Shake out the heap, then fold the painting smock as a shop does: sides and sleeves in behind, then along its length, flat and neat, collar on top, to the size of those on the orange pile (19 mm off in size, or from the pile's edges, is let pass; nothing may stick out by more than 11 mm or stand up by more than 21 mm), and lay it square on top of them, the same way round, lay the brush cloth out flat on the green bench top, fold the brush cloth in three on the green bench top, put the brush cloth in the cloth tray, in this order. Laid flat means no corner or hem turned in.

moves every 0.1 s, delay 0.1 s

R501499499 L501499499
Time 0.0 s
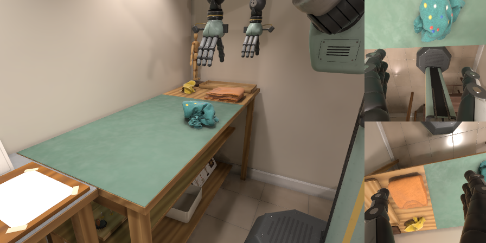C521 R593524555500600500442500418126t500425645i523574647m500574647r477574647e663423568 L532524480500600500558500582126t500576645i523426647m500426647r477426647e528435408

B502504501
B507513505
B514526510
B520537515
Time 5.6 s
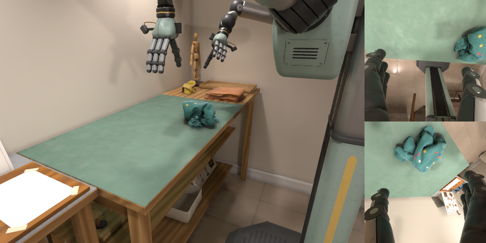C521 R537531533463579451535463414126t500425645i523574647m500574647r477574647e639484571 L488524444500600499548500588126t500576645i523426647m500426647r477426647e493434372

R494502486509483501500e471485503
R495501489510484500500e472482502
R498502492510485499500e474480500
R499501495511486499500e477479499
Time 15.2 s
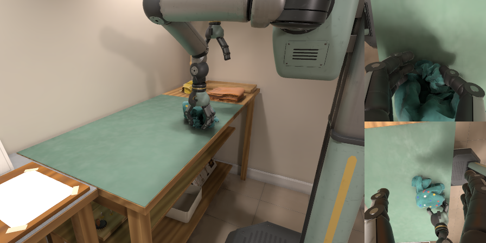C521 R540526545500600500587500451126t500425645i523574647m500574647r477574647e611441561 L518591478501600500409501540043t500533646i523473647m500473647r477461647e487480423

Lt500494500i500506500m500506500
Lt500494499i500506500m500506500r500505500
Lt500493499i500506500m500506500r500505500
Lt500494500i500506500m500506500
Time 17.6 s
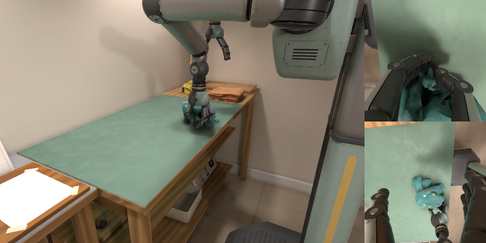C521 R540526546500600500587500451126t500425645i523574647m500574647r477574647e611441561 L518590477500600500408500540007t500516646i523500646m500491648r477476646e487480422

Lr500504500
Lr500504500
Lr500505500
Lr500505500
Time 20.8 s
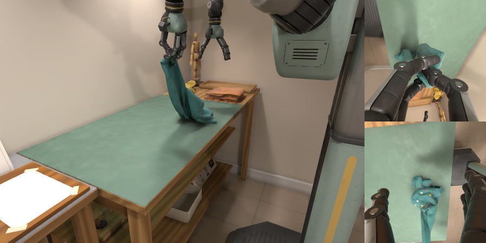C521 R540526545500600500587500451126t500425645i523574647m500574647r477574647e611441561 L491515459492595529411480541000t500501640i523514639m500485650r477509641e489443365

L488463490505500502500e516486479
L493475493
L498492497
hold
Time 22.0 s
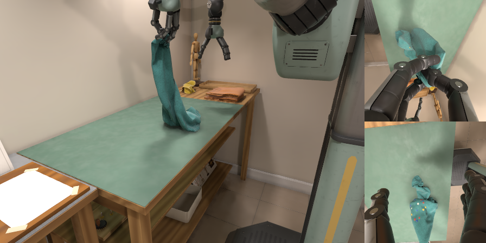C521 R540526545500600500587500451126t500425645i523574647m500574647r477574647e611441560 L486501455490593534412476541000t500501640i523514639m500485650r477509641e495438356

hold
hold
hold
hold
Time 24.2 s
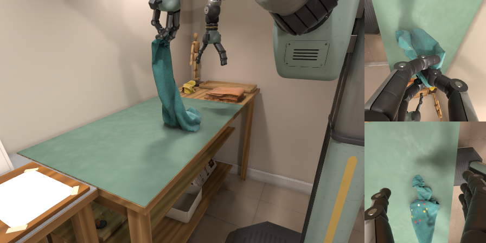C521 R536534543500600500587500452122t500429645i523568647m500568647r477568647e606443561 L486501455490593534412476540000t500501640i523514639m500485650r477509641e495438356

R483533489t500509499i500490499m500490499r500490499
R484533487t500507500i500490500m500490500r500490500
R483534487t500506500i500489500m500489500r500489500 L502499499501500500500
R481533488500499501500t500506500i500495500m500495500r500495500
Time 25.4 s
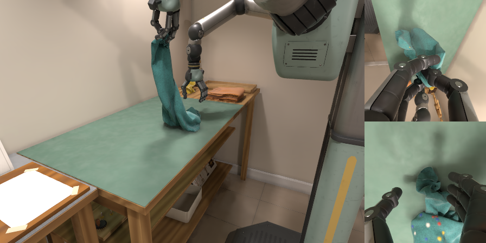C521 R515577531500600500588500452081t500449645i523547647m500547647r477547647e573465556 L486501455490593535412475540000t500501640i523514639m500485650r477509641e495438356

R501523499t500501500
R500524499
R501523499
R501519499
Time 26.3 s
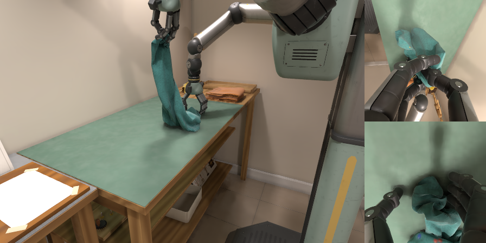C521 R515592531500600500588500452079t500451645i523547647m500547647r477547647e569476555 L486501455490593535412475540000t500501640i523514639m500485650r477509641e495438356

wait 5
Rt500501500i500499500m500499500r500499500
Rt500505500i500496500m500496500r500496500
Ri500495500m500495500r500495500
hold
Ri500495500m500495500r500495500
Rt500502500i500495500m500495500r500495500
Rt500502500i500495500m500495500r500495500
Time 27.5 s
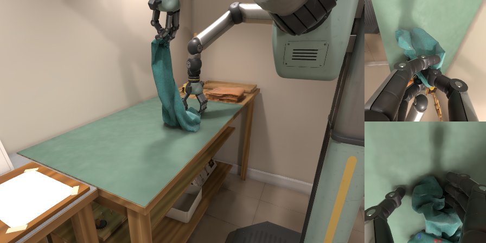C521 R515592531500600500588500452070t500455645i523542647m500542647r477543647e570476555 L486501455490593535412475540000t500501640i523514639m500485650r477509641e495438356

Rt500504500i500495500m500495500r500495500
Rt500504500i500495500m500495500r500495500
Rt500505500i500495500m500495500r500495500
Rt500505500i500495500m500495500r500495500
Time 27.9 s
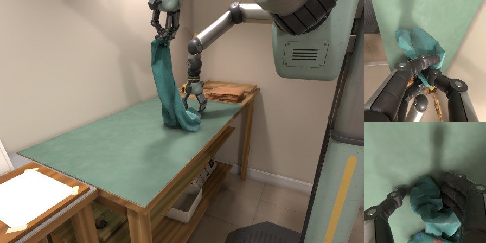C521 R515592531500600500588500452061t500458645i523537647m500537647r477537647e570476555 L486501455490593535412475540000t500501639i523514639m500485650r477509641e495438356

Rt500505500i500495500m500495500r500495500
Rt500505500i500495500m500495500r500495500
Rt500505500i500495500m500495500r500494500
Rt500505500i500494500m500494500r500494500
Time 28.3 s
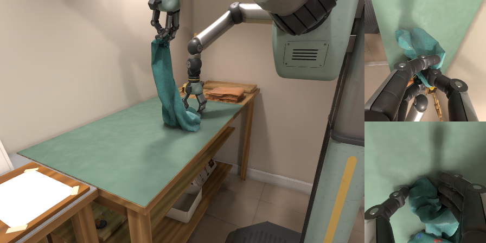C521 R515592531500600500588500452051t500463645i523531647m500531647r477532647e570476555 L486501455490593535412475540000t500501639i523514639m500485650r477509641e495438356

Rt500505500i500494500m500494500r500494500
Rt500505500i500494500m500494500r500494500
Rt500506500i500494500m500494500r500494500
Rt500506500i500494500m500494500r500494500
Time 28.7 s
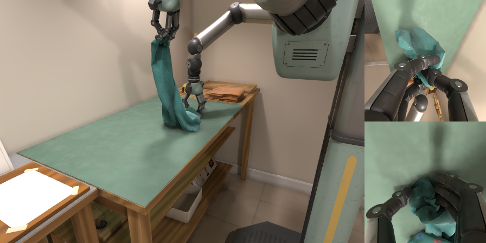C521 R515592531500600500588500452039t500468645i523525647m500525647r477525647e570476555 L486501455490593535412475540000t500501639i523514639m500485650r477509641e495438356

Rt500506500i500494500m500494500r500494500
Rt500506500i500494500m500494500r500494500
Rt500506500i500494500m500494500r500494500
Rt500506500i500494500m500494500r500494500
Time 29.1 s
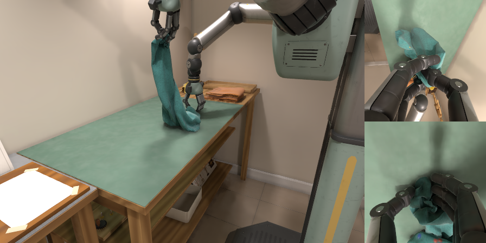C521 R515592531500600500588500452026t500474645i523518647m500518647r477518647e570476555 L486501455490593535412475540000t500501639i523514639m500485650r477509641e495438356

Rt500506500i500494500m500494500r500494500
Rt500506500i500494500m500494500r500494500 Lr500503499
Rt500506500i500494500m500494500r500494500
Rt500506499i500494499m500494499r500493499
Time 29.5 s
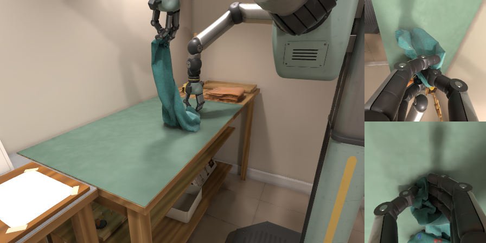C521 R515592531500600500588500452013t500481645i523511647m500511647r477512647e570476555 L486501455490593535412475540000t500501639i523514639m500485650r477509641e495438356

Rt500506499i500494499m500494499r500493499 Lm500528488
Rt500506500i500494500m500494500r500494500
Ri500495500m500494500r500495500
Rt500506500i500495500m500493499r500495500
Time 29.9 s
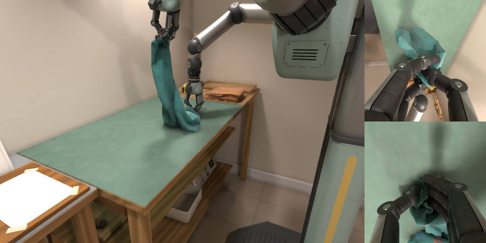C521 R515592531500600500588500452004t500485645i523505647m500507647r477505647e570476555 L486501455490593535412475540000t500501639i523514639m500485650r477510641e495438356

Rt500505499
Rt500512495i500495498m500491496r500494497
Rt500524488i500489495m500484493r500488494
Rt500532480i500485491m500479489r500484491
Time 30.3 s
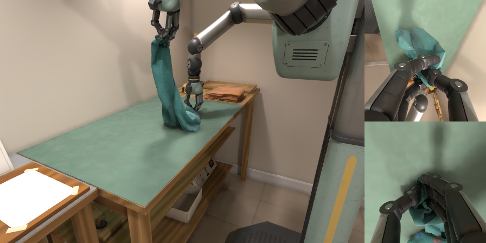C521 R515592531500600500588500452002t500486646i523500647m500506649r477501647e570476555 L486501455490593535412475540000t500501639i523514639m500485650r477510641e495438356

Rt500531481m500478489
Ri500493496
Rt500526483i500498499r500497498
Ri500500501r500499500
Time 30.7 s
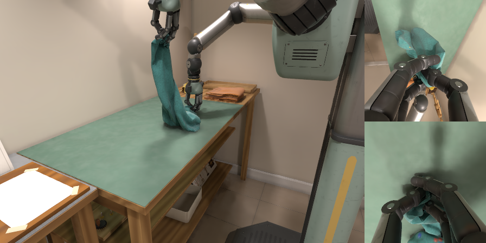C521 R515592531500600500588500452000t500494643i523486638m500510649r477487639e570476555 L486501455490593535412475540000t500501639i523514639m500485650r477510641e495438356

Rt500523485
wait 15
R502487499 L499496499
R502474499 L498492498
R500467499 L498491497
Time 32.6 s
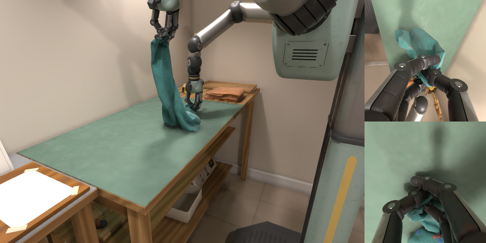C521 R515588531500600500588500452000t500497642i523486639m500512651r477486640e570474556 L485500455490593535412476540000t500501639i523514639m500485650r477510641e495438356

R501468499t500520487e504480499 L498491497
R501467499 L497491497e504494500
R501466500t500518488 L497491496r500502498
R504464503499501503500m500470486 L495490493501500501500e507494493
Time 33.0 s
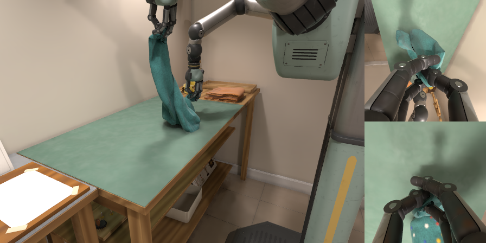C521 R515575531500600500588501452000t500500640i523486639m500514651r477486640e573465556 L484497454490593535412476540000t500501639i523514639m500485650r477510641e496436355

R506460507498501506500 L491489490502500501500
R508459508498501507500 L491488488503499501500
R508459509498501506500 L491489487503499501500
R507459509498501506500 L490489487503499501500
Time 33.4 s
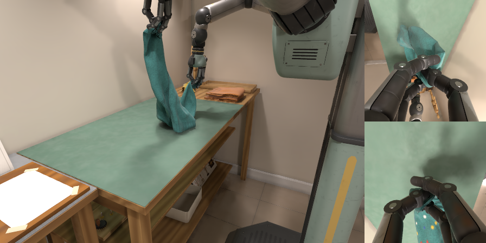C521 R517559533492600498587506451000t500500640i523486639m500514651r477486640e585458560 L480492450489592537412474539000t500501639i523514639m500485650r477510640e499436350

R505460508498501507500e530486505 L490489487503499501500
R506459509498501507500 L491489487503499501500
R507458509498501506500 L491489487503499501500e505502490
R507459509498501506500 L491489488
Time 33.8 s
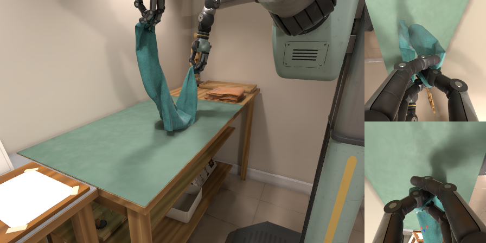C521 R519539537481598495585514449000t500500640i523486639m500514651r477487640e600452563 L474487444487590541412471537000t500501639i523514639m500485650r477510640e500439344

R506459508498501507500 L491490488502500501500
R506459509498501507500 L491490488503499501500
R506458509498501507500 L491489488503499501500
R507458509498501507500e524495499 L491489488503499501500
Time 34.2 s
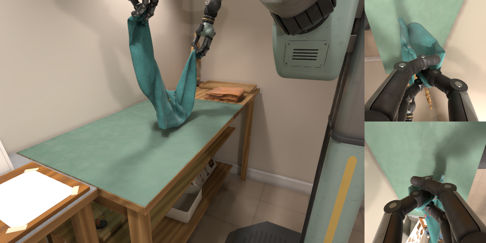C521 R521521541470595493582522447000t500500640i523486639m500514651r477487640e613449565 L470483439486588545412468535000t500501639i523514639m500485650r477510640e502440339

R507458509498501507500 L492489488503499501500
R507459509498502506500 L492489487503499501500
R507460509498501506500 L491489487503499501500
R507460509498501507500 L490489487503499501500
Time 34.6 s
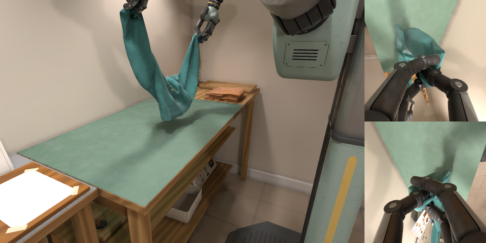C521 R524502545460591491579528445000t500500640i523486639m500514651r477487640e623448565 L466478434484586549412466532000t500501639i523514639m500485650r477510640e504442335

R506459509498501507500e515496497 L490489488
R506458508498501507500 L490489488503499501500
R506458508498501507500 L491489487503499501500
R506459508498501507500 L491489486503499501500
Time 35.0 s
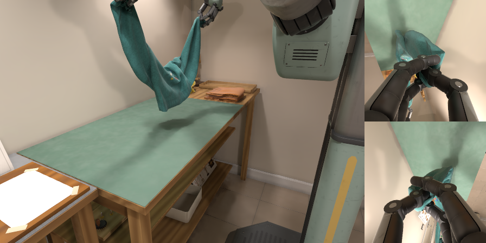C521 R526484550451586488574535443000t500500640i523486639m500514651r477487640e630447563 L461474429483584552412464530000t500501639i523514639m500485650r477510640e505444332

R505462507498501506500 L492490488
R504478505499501504500 L496494493
R502492501 L499498498501500500500
hold
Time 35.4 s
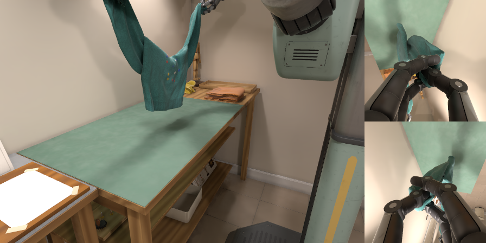C521 R527472552444582487571539441000t500500640i523486639m500514651r477487640e633446562 L458471425482582554412462528000t500501639i523514639m500485650r477510640e506445331

L501499499
Le502497500
hold
hold
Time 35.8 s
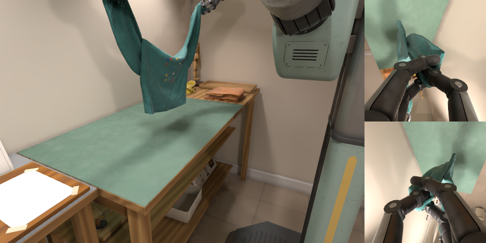C521 R527472552444582487571539441000t500500640i523486639m500514651r477487640e633446562 L457471425482582554412463528000t500501639i523514639m500485650r477510640e506445330

R501499500
hold
hold
hold
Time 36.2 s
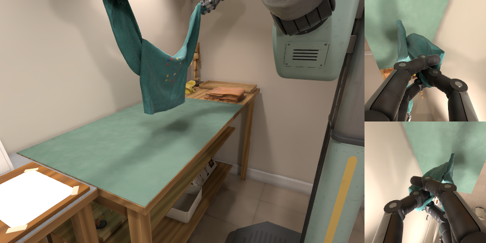C521 R527472552444582487571539441000t500500640i523486639m500514651r477487640e633446562 L457471425482582554412462528000t500501639i523514639m500485650r477510640e506445330

hold
hold
hold
hold
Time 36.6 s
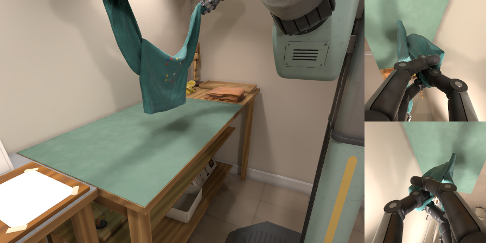C521 R527472552444582487571539441000t500500640i523486639m500514651r477487640e633446562 L457471425482582554412462528000t500501639i523514639m500485650r477510640e506445330

hold
hold
hold
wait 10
R499499508504503504500 L494503498502497506500
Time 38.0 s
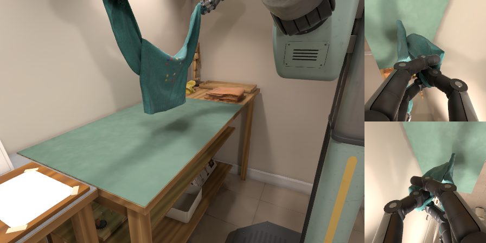C521 R527472552444582487571539441000t500500640i523486639m500514651r477487640e633446562 L457471425482582554412462528000t500501639i523514639m500485650r477510640e506445330

R497499516508505509500e512508502 L487507497503495512500
R497499518510505511500 L484507496503494514500
R498499518510506511500 L484506496504494515500
R497500518510506511500 L484506497504494515500
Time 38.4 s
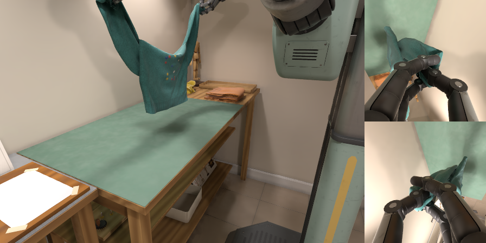C521 R525472558436577498563552442000t500500640i523486639m500514651r477487640e638449563 L452473424468577555416450522000t500501639i523514639m500485650r477510640e507450326

R494492518509506510500 L483499498503494514500
R488454514506504506500 L482461502502496508500
R484417509e472449481 L483423505501499503500e500454528
R488433502500500501500 L490436505
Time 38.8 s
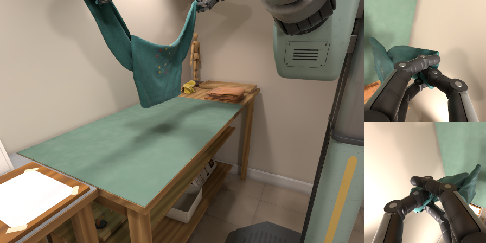C521 R522463566427567513551566445000t500500640i523486639m500514651r477488640e638449563 L443468424451567555426434513000t500500639i523514639m500485650r477509640e507452324

R498476499 L499476500
R512527494 L511526494
R524568488 L522566488
R529585484e537558517 L527584485e506558463
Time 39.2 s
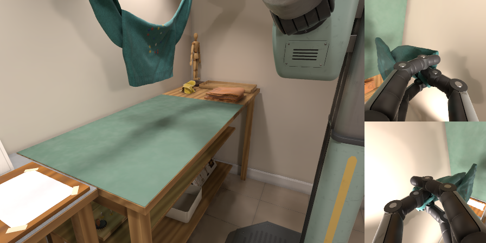C521 R520451566426567513551566445000t500500640i523486639m500514651r477487640e635442560 L442457424450567555426434513000t500500639i523514639m500485650r477510640e508445328

R521558487 L521557490
R508518494 L509517496
R491470504 L491470504
R476427510 L476428512e492447532
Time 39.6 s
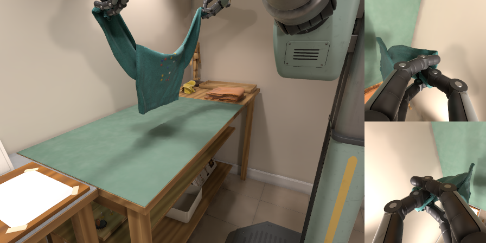C521 R528475562426566513550567445000t500500640i523486639m500514651r477488640e646459565 L450480420450566556427433513000t500500639i523514639m500485650r477509640e510462317

R472413510e462435477 L473413516
R483442505 L485442510
R500485499 L500486501
R515537493 L514536491
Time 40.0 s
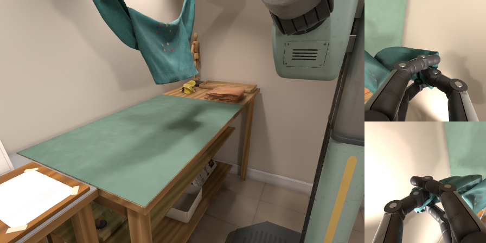C521 R518447566427567512551566445000t500500640i523486639m500514651r477487640e633438558 L440452426451567555426434514000t500500639i523514639m500485650r477510640e508441331

R525575488e532551520 L525574485
R526583486 L527581485
R516550490 L517549491
R503505498500500500500 L503504498
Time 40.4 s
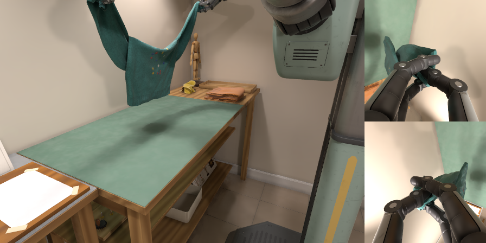C521 R526473561426566513550567445000t500500640i523486639m500514651r477487640e644456564 L448477421450567555426434513000t500500639i523514639m500485650r477510640e509460319

R488458509 L488457505e497468516
R477423516e469445485 L477421510
R477420515 L478416510
R489454508 L490453506
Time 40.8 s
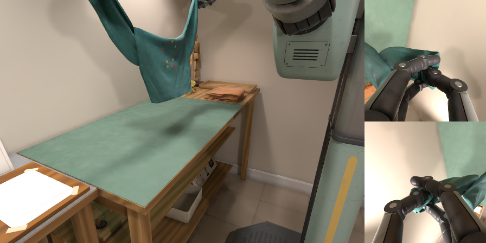C521 R522459564426566513550567445000t500500640i523486639m500514651r477488641e639446562 L444463422450566556426434513000t500500639i523514639m500485650r477509640e509449325

R502498500 L502497500
R515547492 L515546493
R524581487e533554519 L525580488
R523576487 L525576489
